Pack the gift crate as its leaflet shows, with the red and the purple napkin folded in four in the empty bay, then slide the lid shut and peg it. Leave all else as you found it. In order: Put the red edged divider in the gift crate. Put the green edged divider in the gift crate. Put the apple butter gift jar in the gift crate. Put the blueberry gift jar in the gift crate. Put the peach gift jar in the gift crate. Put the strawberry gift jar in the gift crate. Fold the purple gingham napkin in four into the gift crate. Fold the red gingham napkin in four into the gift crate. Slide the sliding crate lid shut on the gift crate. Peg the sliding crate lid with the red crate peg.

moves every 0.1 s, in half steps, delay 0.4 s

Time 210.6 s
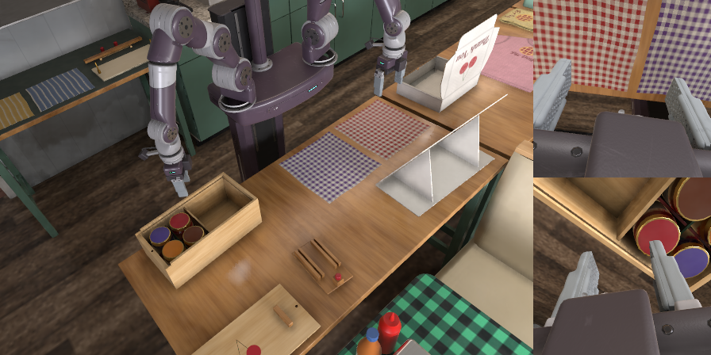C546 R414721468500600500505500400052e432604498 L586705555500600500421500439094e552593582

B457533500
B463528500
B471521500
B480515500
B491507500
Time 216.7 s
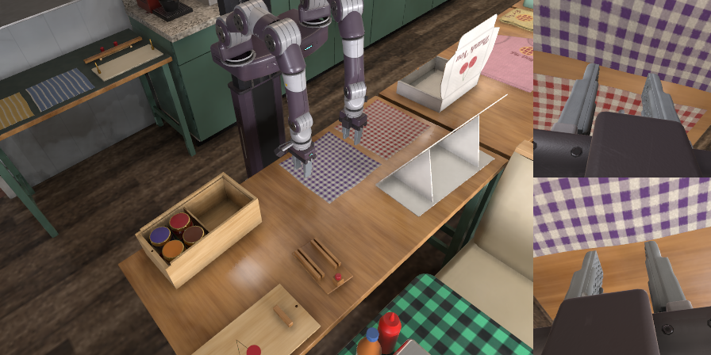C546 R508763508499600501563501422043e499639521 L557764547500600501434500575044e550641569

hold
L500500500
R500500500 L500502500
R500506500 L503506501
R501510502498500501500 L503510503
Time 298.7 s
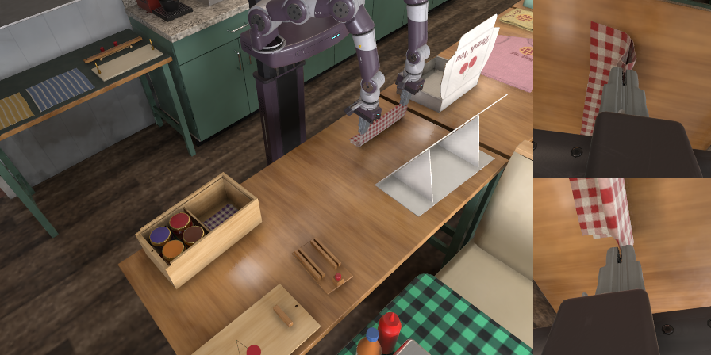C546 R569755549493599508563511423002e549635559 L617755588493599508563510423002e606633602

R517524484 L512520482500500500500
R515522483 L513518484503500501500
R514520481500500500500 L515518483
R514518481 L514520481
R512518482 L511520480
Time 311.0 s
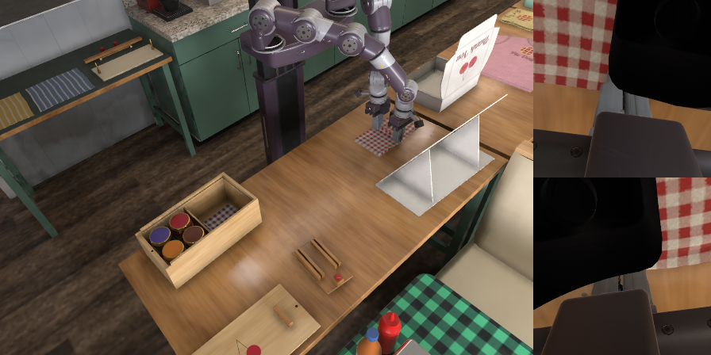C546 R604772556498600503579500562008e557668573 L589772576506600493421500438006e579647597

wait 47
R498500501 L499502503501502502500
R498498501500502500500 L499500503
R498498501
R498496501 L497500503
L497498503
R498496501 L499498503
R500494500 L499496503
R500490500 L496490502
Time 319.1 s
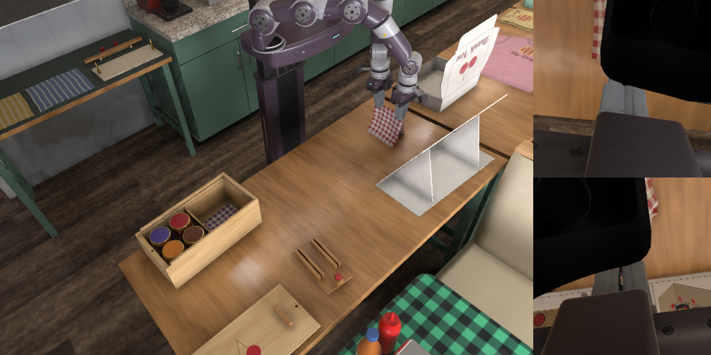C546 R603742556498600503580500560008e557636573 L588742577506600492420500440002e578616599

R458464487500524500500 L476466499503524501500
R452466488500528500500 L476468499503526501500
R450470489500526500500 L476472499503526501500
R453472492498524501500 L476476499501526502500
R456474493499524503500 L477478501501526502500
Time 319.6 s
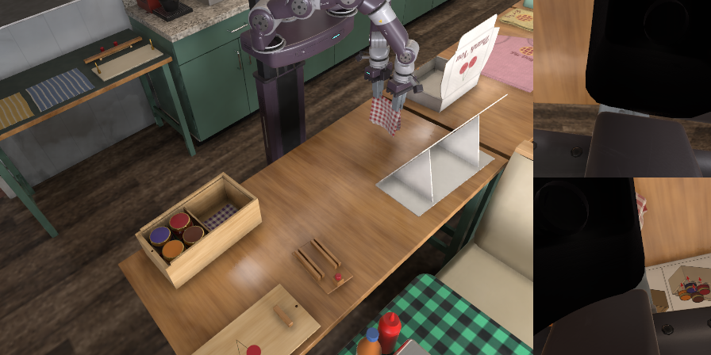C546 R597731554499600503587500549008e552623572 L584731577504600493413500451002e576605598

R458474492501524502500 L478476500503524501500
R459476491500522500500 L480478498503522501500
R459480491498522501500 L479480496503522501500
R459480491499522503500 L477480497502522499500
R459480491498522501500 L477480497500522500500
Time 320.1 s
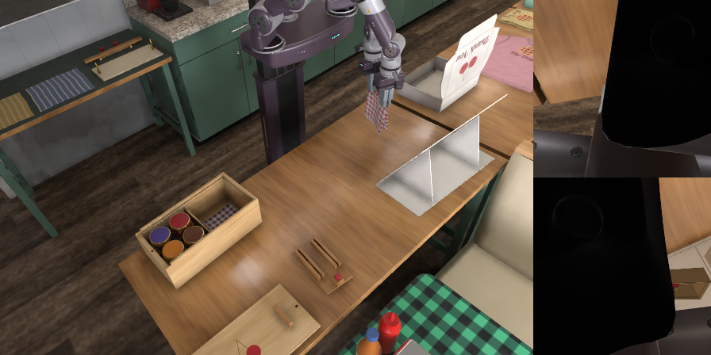C546 R586724552500600502596500528007e546613570 L579724576502600493404500472002e572600600

R458480494498522501500 L476482495501522502500
R456480494498522501500 L476482495503522501500
R456482493498522501495 L476482495502522499500
R455482491501522502500 L478482494502522499500
R458482492501522502500 L477484492503522501500
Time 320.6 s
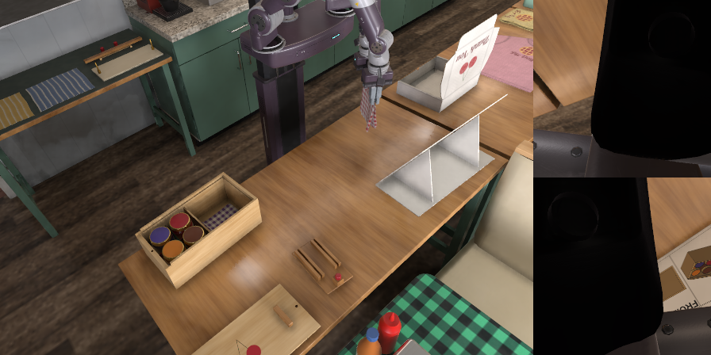C546 R574718549500600501600500505007e537604569 L572718575500600494400500495002e567596603

R458482494498522501500 L475484493503522501500
R458482494498522501500 L475484491502522499500
R458482494498522501500 L475484491502522499500
R457486496498522501500 L475486491502524499500
R454486498499522503500 L474488489502524499500
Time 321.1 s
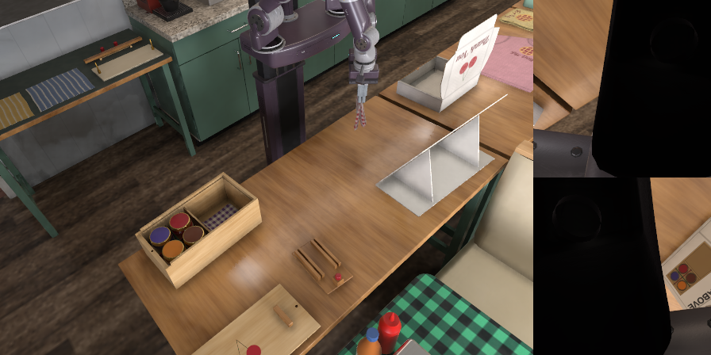C546 R562714546500600501599500483002e529597568 L566714573499600497401500516002e563593605

R454488498501522502500 L475488487500522500500
R454490498500522500500 L476488489501522502500
R454488498500522500500 L471488488500522500500
R453486496501522502500 L471488488500522500500
R452488494499522503500 L469488487502522499500
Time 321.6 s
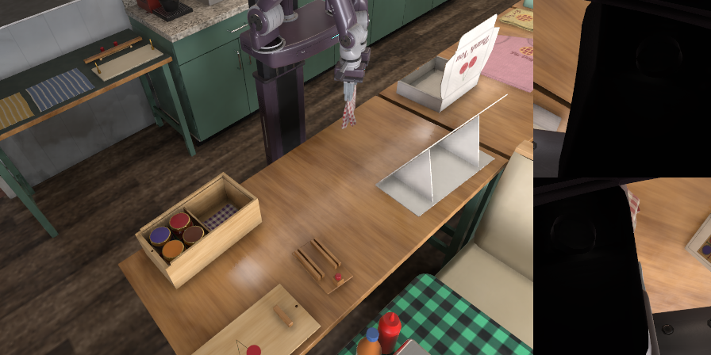C546 R550710545500600500593500463002e521592568 L559710569500600498407501537002e558593606

R453490492498522501500 L467486483502522499500
R453490492500524500500 L469488483500522500500
R454490493501522502500 L469490483500522500500
R455488495499522503500 L471492482500522500500
R455490497499520503500 L473494483500520500500
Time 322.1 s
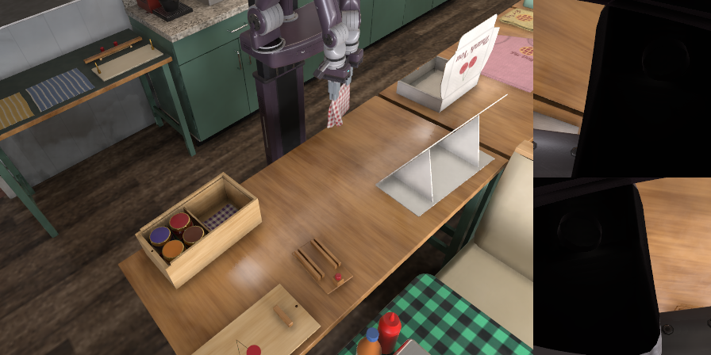C546 R537707543500600500583500444002e513588568 L551707565500600500417500556002e554593605

R465494499501514502500 L480494489500514500500
R478496499500508500500 L487496495500510500500
R491498499498504501500 L496498500
R499498503
hold
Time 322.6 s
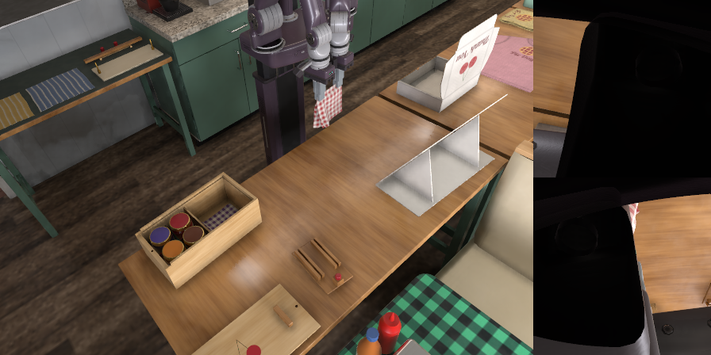C546 R524705541500600500570500429002e506585568 L543705559500600500430500571002e550595604

hold
L500498504
hold
hold
hold
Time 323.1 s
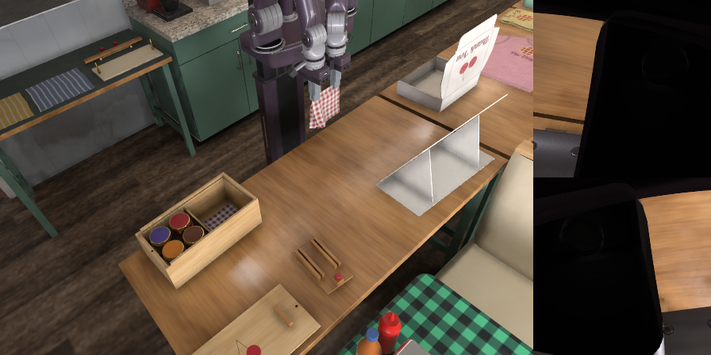C546 R522704541500600500568500427002e505585568 L542705559500600500432500573002e549595604

hold
hold
hold
hold
hold
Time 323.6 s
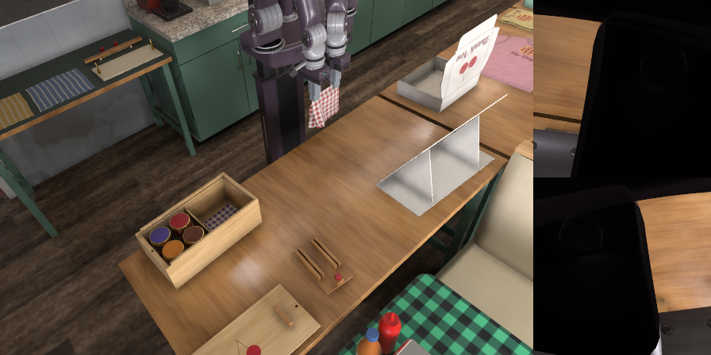C546 R522704541500600500568500427002e505585568 L541705559500600500432500573002e549595604

hold
hold
hold
hold
hold
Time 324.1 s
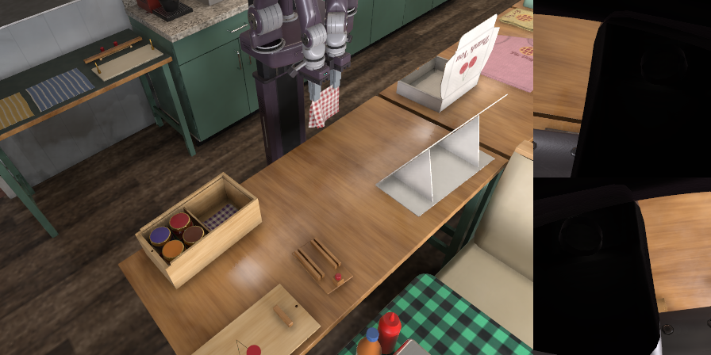C546 R522704541500600500568500427002e505585568 L541705559500600500432500573002e549595604

hold
hold
hold
hold
B500499500
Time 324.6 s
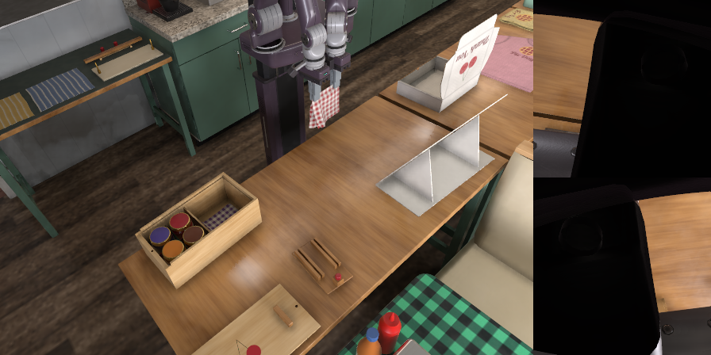C546 R522704541500600500568500427002e505585568 L541705559500600500432500573002e549595604

B500495500
B500488500
L498498501500500500500 B500480500
B500473500
B500466500
L496500500 B500460500
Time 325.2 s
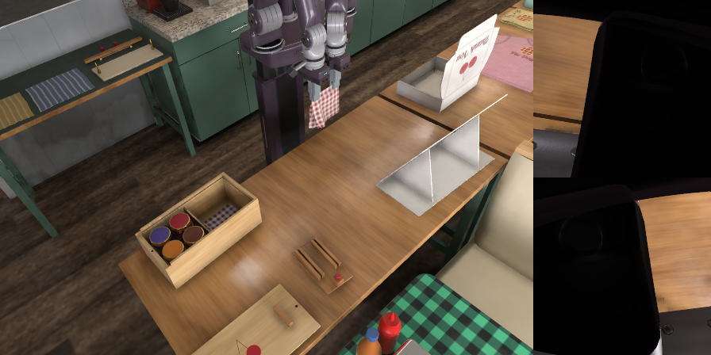C546 R521704540500600500568500427002e503585566 L540705558500600500432500573002e547595602

B501453501
B501449501
B500444500
B500441500
B500437501
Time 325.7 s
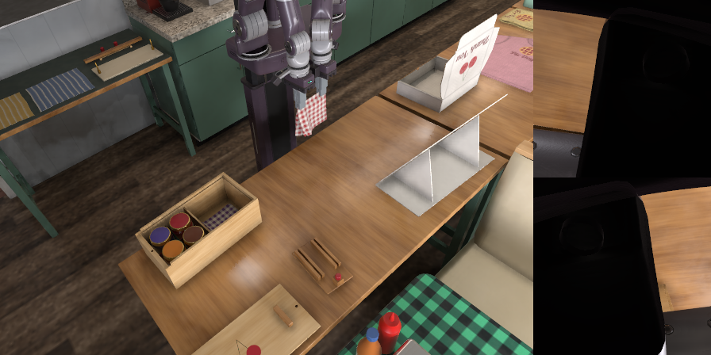C546 R505704527500600500568500427002e488585554 L524705545500600500432500573002e532595590

B501435501
B501434500
B500433500
B500434500
B501436500
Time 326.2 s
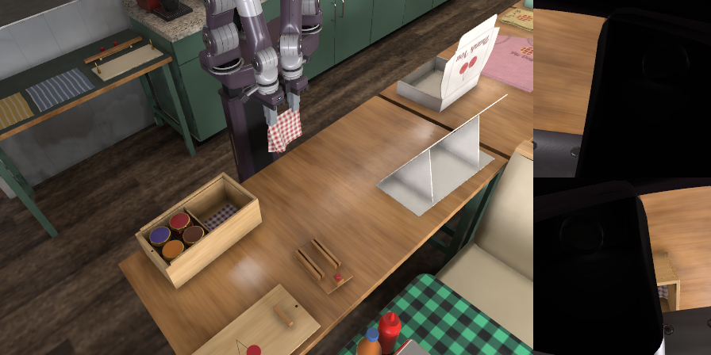C546 R479704507500600500568500427002e461585534 L498705525500600500432500573002e505595570

B501437501
B500441501
B500446500
B500450500
B500455500
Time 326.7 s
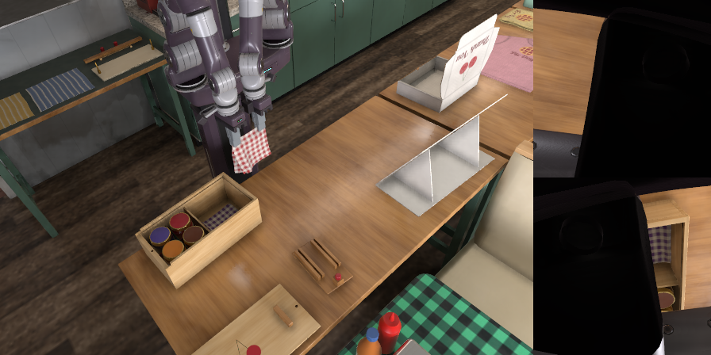C546 R453704487500600500568500427002e438585516 L472705505500600500432500573002e482595552

B500461501
B500468501
B500475500
B501482500
B501490500
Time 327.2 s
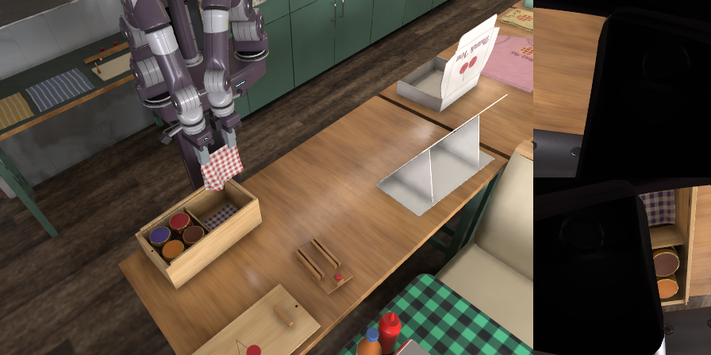C546 R429704468500600500569500427002e412585495 L448705486500600500431500573002e456595532

hold
hold
hold
hold
hold
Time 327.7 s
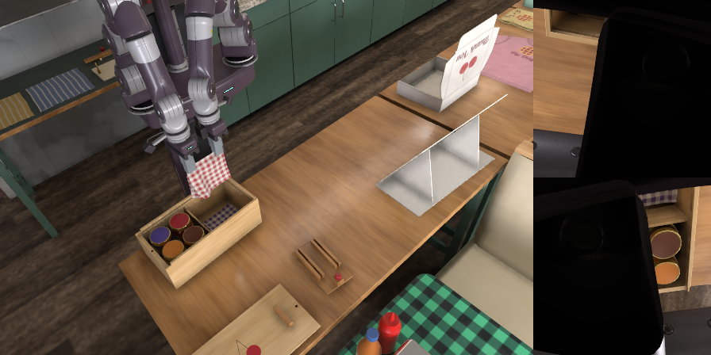C546 R423705463500600500569500427002e406585490 L442705481500600500431500573002e450595526

hold
hold
hold
L502498504
hold
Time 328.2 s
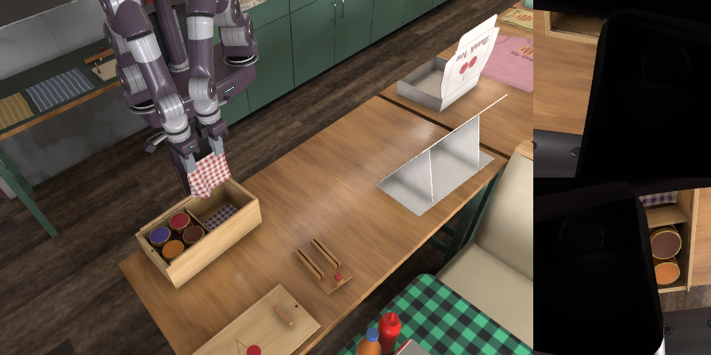C546 R423704463500600500569500427002e406585490 L442705481500600500431500573002e449595526

hold
hold
hold
R497504499 L496504502
R494512496 L492510497
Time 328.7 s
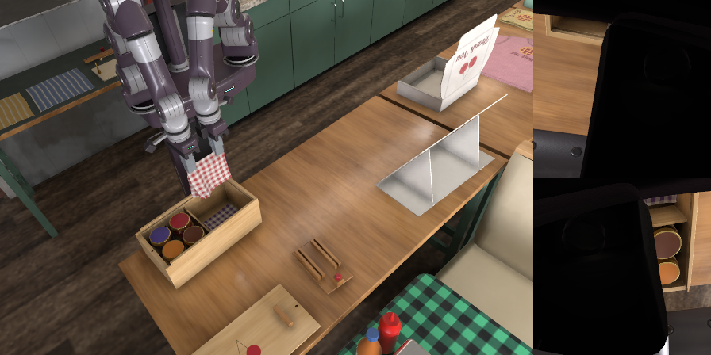C546 R423704463500600500569500427002e406585490 L442705481500600500431500573002e449595526

R491520495 L491518495
R491524495500502500500 L493526494
R495530498502502504500 L494532496502502504500
R498536501504500505500 L497536499504502505500
R499538503505500507500 L501536502505500507500
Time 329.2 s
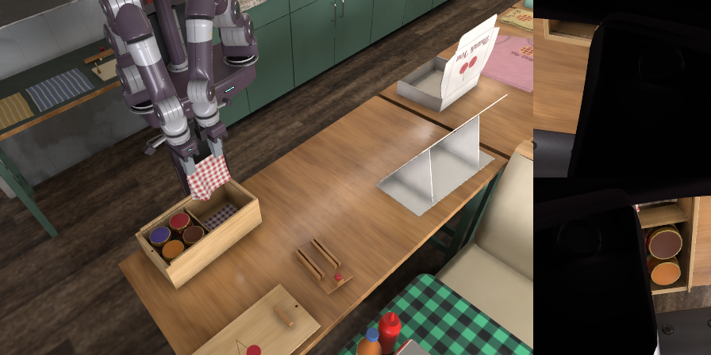C546 R422707462500600500569500427002e406587487 L441707480500600500431500573002e449597524

R499536503508500508500 L502536506508500510500
R498534505508500508500 L500534504508500510500
R497534503508500510500 L497534503508500510500
R496532506508500510500 L496534506508500510500
R497532508508500510500 L495534509508500510500
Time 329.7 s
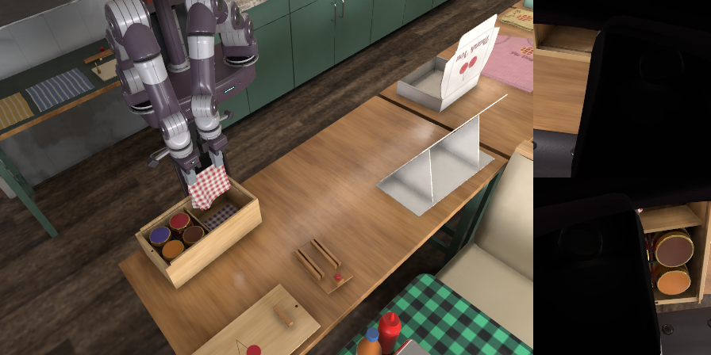C546 R421718461495600506568507427002e411595478 L440717479495600506432493573002e449605517

R493534509510500509500 L492534512511500511500
R492534512511500511500 L493534514511500511500
R490530513511500511500 L492532512511500511500
R490528513511500511500 L490528513511500511500
R492520512508500508500 L492520512508500510500
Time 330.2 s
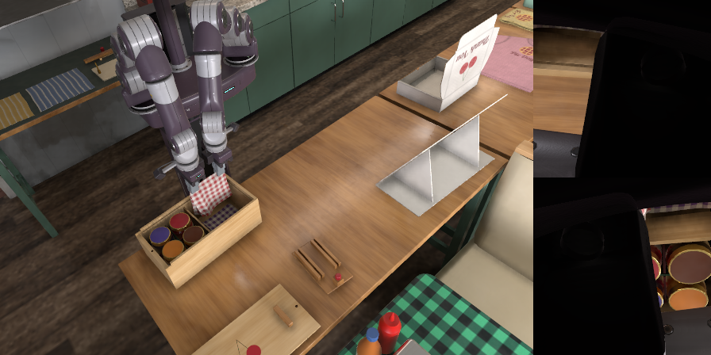C546 R420728462486598515567520429002e417605471 L439728480486598515433479572002e451614511

R495512509504500505500 L495512509505500507500
R498504505502500504500
R500500504
hold
hold
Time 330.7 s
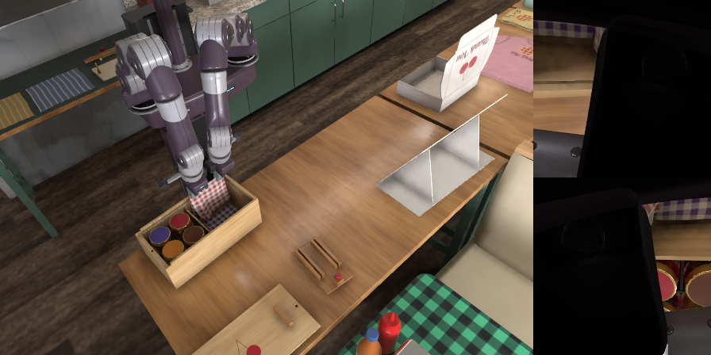C546 R417735464478595523565532431002e420613466 L436735482478595524435468569002e452622507

hold
hold
R500498504 L502498504
L502498506
R502498504
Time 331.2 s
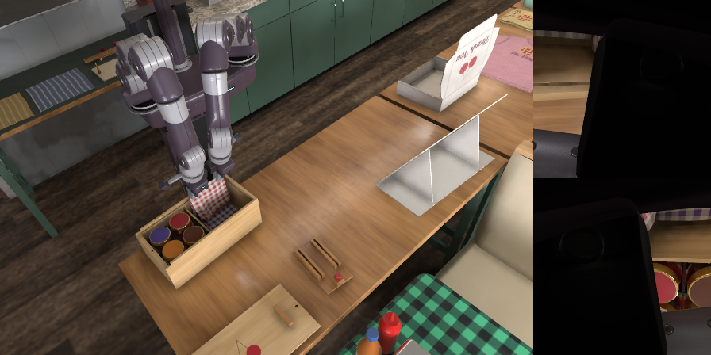C546 R417735465478595524565533431002e421613466 L436735482478595524435468569002e452622507

L502500504
hold
L501498502
hold
hold
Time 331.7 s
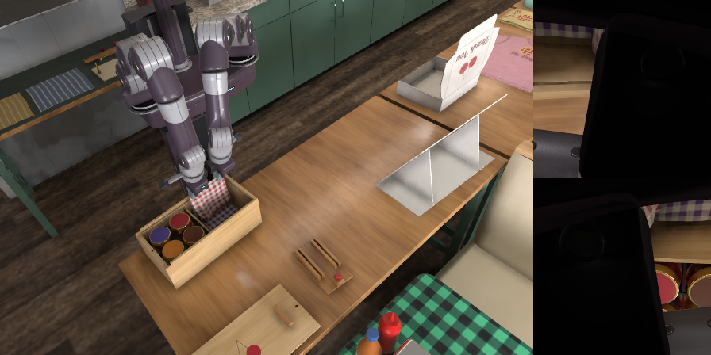C546 R417735465478595524565533431002e421613466 L437735483478595524435468569002e453622507

hold
R498500505503500501500 L499502507503500501500
R495504509503500503500 L496508510503500503500
R493512509 L495514509503500503500
R494516507502500504500 L497518508503500503500
R498518501 L502520504
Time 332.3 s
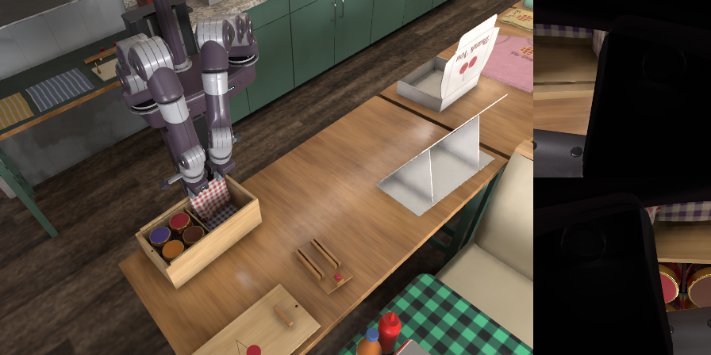C546 R417735465478594524565533431002e421613466 L437735483478595524435467569002e453622507

R505520496 L506522500
R510520492 L512520497
R511518489 L515516494
R512516488499500498500 L516514491497500499500
R513514486497500497500 L515514489
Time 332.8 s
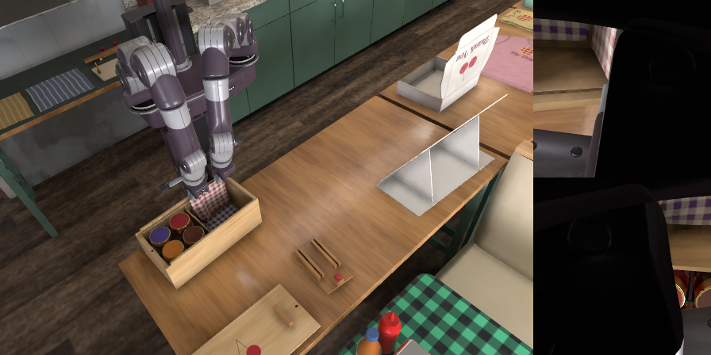C546 R416739466475593526564536432002e422619464 L436740483476593526436464568002e453628505

R513512486 L517512489498500496500
R515510485497500497500 L516512487498500496500
R514512487497500497500 L516514487497500497500
R514514487495500498500 L517514489497500497500
R516514487495500498500 L517512489496500495500
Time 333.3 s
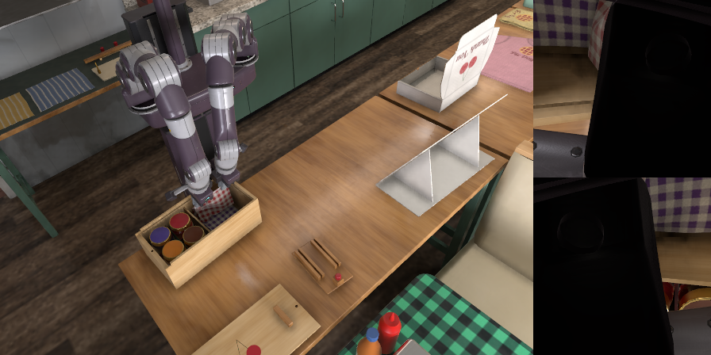C546 R419744462476594526564535432002e424623462 L439744480476594525436465568002e455632503

R516512487494500496500 L516512487493500494500
R516510487493500494500 L514512487493500494500
R515510489493500494500 L514514487493500494500
R514512487493500494500 L513514486493502494500
R513514486493500494500 L513514486493502494500
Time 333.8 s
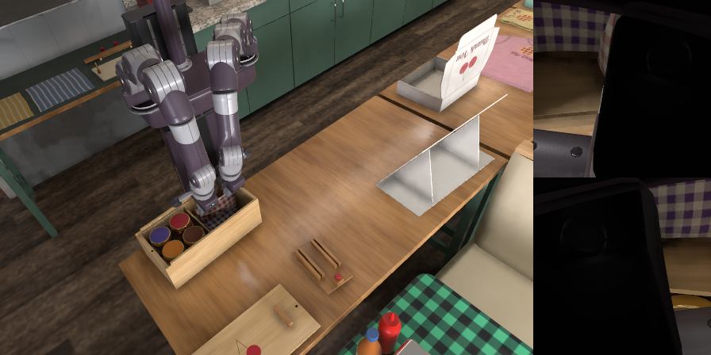C546 R424749458479595523565531430002e425627461 L444748476479595522435469569002e457636502

R513512486492500492500 L513514486492500492500
R512510488492500492500 L516512487492500492500
R512512488492500492500 L514512487492500492500
R511514489491500493500 L513512490491500493500
R511514489491500493500 L513514490491500493500
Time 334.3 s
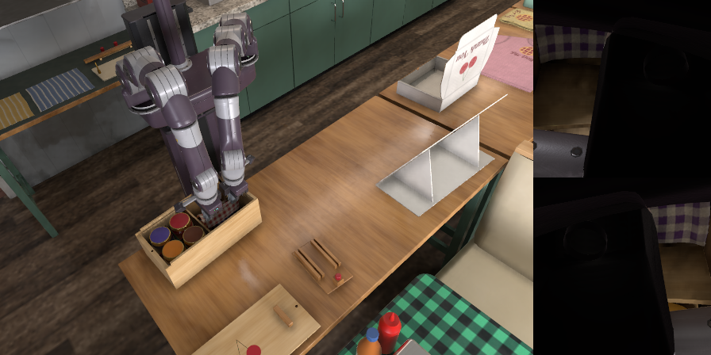C546 R428752454483597518566524429002e426630461 L447752472484597518434476571002e457639501

R512512488491500493500 L512516488492500492500
R514512487491500493500 L511516491492500492500
R512514488492500492500 L510514494491500493500
R508510494493500494500 L509510496492500492500
R506506498494500496500 L506506498
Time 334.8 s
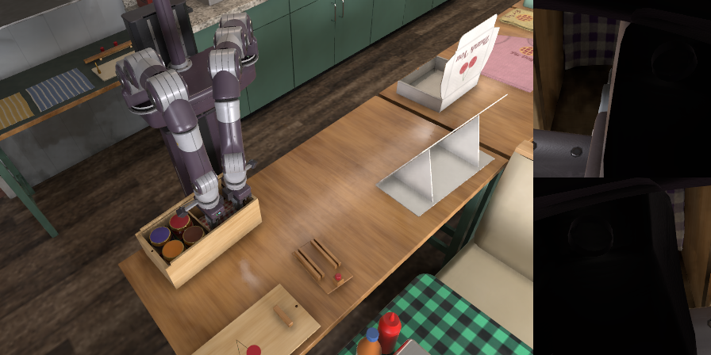C546 R431757450491599510568513428002e426633460 L451757467491599510433487573002e457643501

L503502501
L502500504497500499500
hold
hold
R501498502500500500515 L503496501500500500514
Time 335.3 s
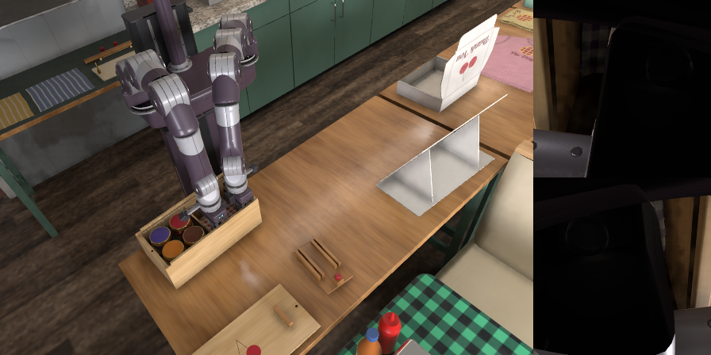C546 R434760447496600504568505427002e426635460 L453760465496600505432494573002e456645501

R503498501500500500511 L504496500500500500511
R504498500 L504498498
R504498500500500500507 L502498499500500500504
R504498498 L502498499
R504498498 L504498500
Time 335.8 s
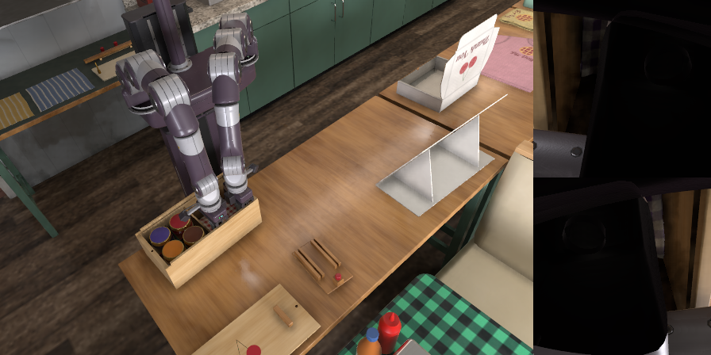C546 R434760447496600504568505427017e426635460 L453760465496600504432495573017e457644501

R502498499 L503498501
L501496502
R499490503499500498500 L501490502499500498500
R500482504 L501480502
R502470504497500497500 L498468501497500497500
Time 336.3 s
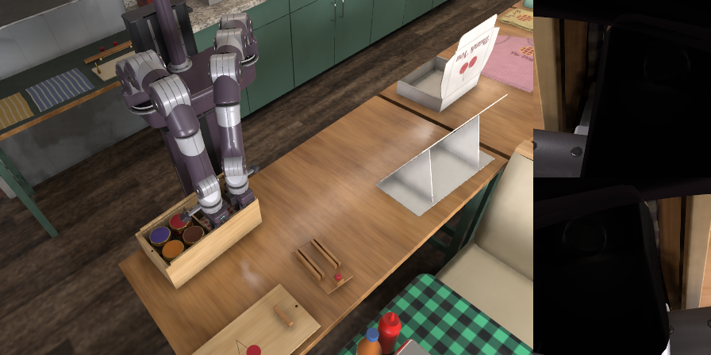C546 R435760446496600504568506427020e427635460 L454760464496600504432495573020e457645501

R501460502495500498500 L496460502497500497500
R499456503497500497500 L499454503497500497500
R499456503497500497506 L500452504497500497503
R499458503 L499454507497500497500
R500458504499500498500 L498456512499500498503
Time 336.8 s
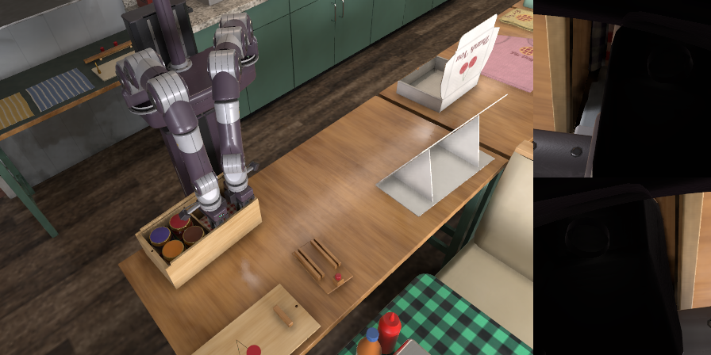C546 R435757446498600503568504427020e426632460 L454756464498600503432497573020e457641501

R498458505 L501458517
R494458507500500500504 L501458519500500500505
R493456509 L501456519
R494456511501500502507 L500458520502500499507
R495458509 L500462522
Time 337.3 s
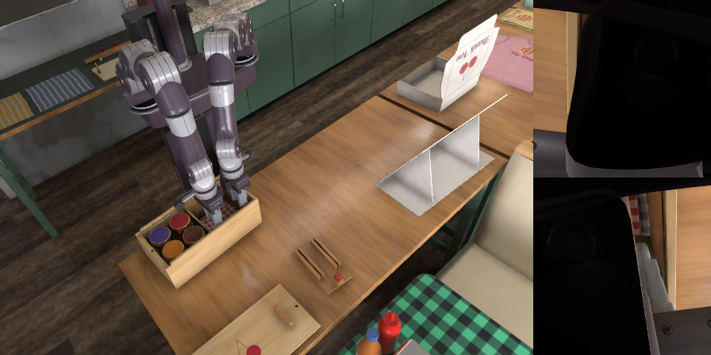C546 R435745446500600500568500427026e423620464 L454744465500600499432500573026e455629504

R495460509500500500507 L503464523500500500506
R494460507 L506464526
R496462506500500500503 L508466525501500502503
R496472506 L508474518
R498482505 L507482512
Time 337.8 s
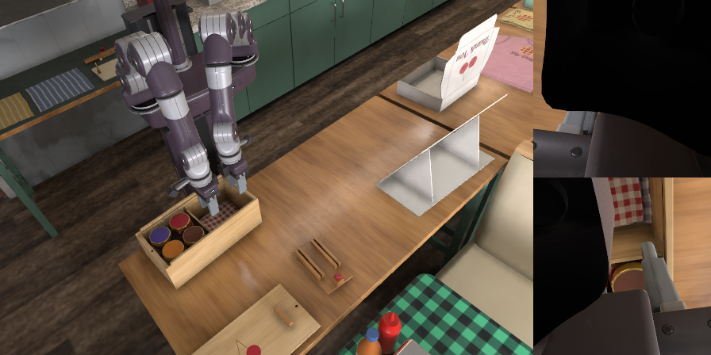C546 R433732448500600500568500427044e419608469 L454732470500600500432501573044e455616510

R499490503
hold
R499500503 L499498503
hold
hold
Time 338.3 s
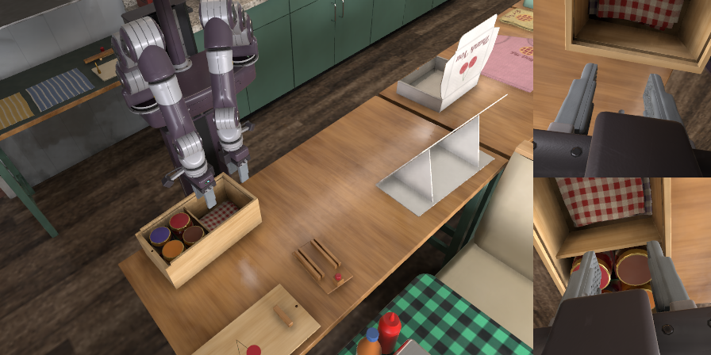C546 R432725449500600500568500427047e417603472 L456725474500600500432500573047e457610513

hold
B502498500
B509494500
B519487500
B529480500
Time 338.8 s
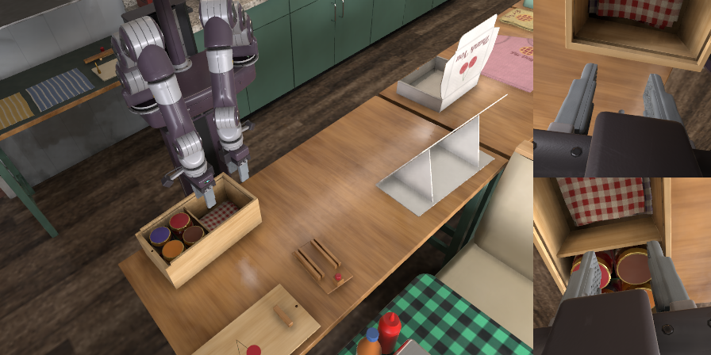C546 R432725449500600500568500427047e417603472 L456725474500600500432500573047e457610513

L501502491502500499500 B537474500
B543469500
B548465500
B551464500
B552464499
